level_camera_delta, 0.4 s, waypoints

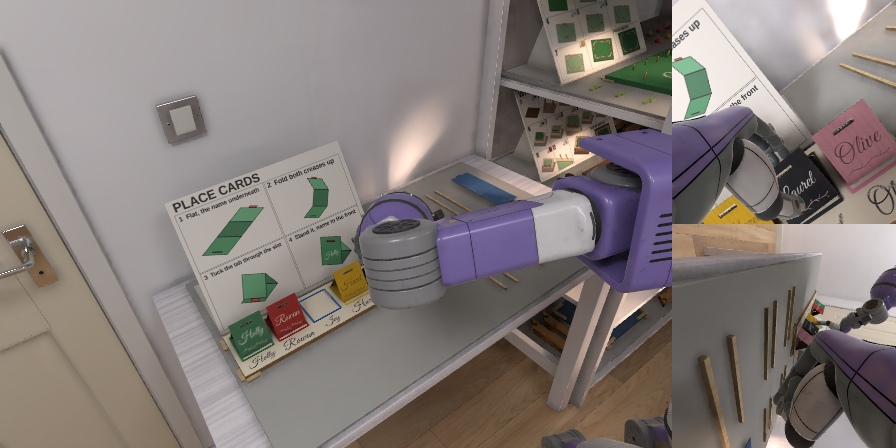R 481 659 904, -52 50 69, -78 4 -62, 0, tips 22 44 81, 17 47 124, 6 44 74, -10 40 66. L 35 662 778, -5 100 4, 50 6 -87, 46, tips 15 -17 125, 21 -77 126, 4 -77 126, -13 -77 122. Base. Camera 1531, -5 58 81, 100 9 0

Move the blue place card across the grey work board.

Rt500500500i500500500m500500501r500500500 L500494500500500500501t500501500i500500500m500500500r500499500 B500500500
